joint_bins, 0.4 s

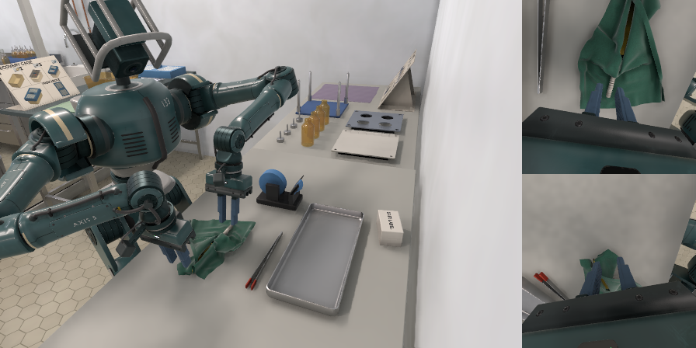R joints 76 52 -73 113 93 -90 -46, 410 -174 923, -5 21 -98, -96 -26 0, 28. L joints 104 23 -105 110 -83 64 10, 397 -1 925, 6 -21 -98, -96 -27 0, 23. Torso joints 353. Base. Camera 933 -485 1440, -57 67 -48, 77 63 -5

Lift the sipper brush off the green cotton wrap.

123 129 126 133 123 133 131 73 124 127 124 132 121 124 134 45 128 128 128 128
